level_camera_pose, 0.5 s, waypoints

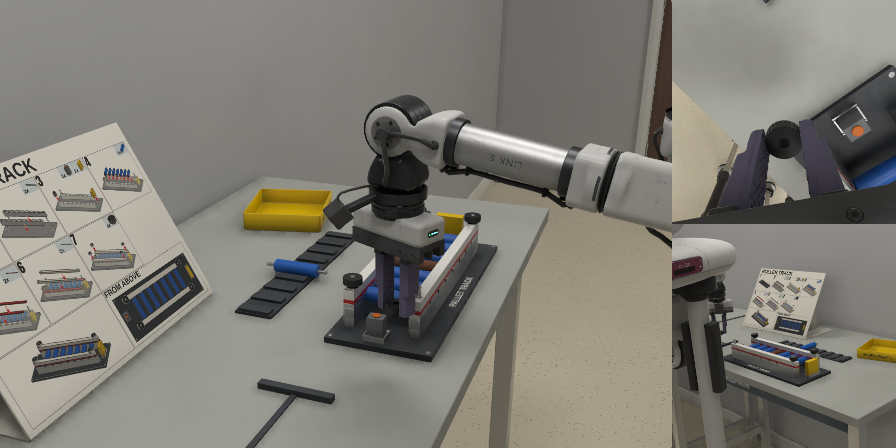R 73 434 918, 0 100 0, -68 0 73, 26. Base. Camera 1354, 0 34 94, 100 1 0
R518609480500600500432500573026 B500500500

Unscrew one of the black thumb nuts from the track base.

R517627477500600500447500585000
